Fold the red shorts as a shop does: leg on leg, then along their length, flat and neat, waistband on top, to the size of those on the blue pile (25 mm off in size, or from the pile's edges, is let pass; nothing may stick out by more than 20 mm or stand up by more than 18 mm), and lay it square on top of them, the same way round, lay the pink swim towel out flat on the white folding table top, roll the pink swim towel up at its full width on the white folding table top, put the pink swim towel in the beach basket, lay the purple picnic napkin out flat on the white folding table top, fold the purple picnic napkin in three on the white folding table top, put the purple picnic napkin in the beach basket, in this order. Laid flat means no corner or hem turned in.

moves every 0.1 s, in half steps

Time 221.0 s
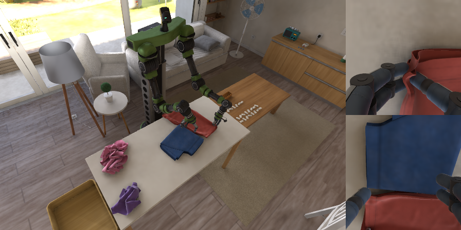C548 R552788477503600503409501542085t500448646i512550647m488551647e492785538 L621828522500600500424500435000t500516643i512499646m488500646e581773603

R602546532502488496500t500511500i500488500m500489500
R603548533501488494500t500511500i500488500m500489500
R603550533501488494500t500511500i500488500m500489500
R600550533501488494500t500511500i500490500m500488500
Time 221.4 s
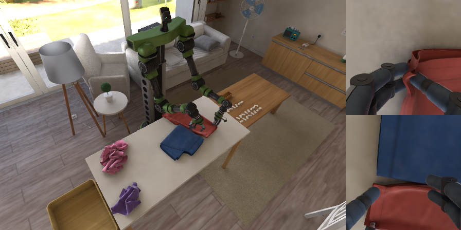C548 R569796482504600504407503536059t500461646i512536647m488539647e497784539 L621828522500600500424500435000t500516643i512499646m488500646e581773603

R590554533502490496500t500505500i500495500m500495500
R578560535t500505500i500496500m500495500
R568568535t500504499i500497499m500497499
R563570537t500510498i500492499m500492499
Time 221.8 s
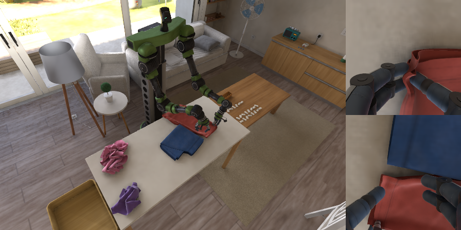C548 R581805487505600505405503532047t500468646i512531646m488532647e501783541 L621828522500600500424500435000t500516643i512498646m488500646e581774603

R563572537t500501500i500499500m500498500
R563570537499498498500t500499500
R563570537m500502500
R558566535i500502500
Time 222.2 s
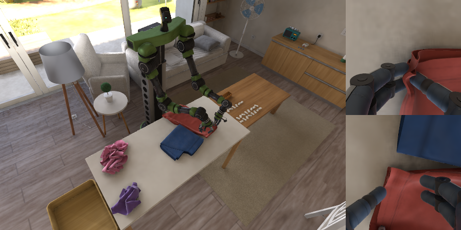C548 R591817492505600505405503532045t500468645i512530647m488531647e503783543 L621828522500600500424500435000t500516643i512498646m488500646e581774603

R541548526
R522528515
hold
hold
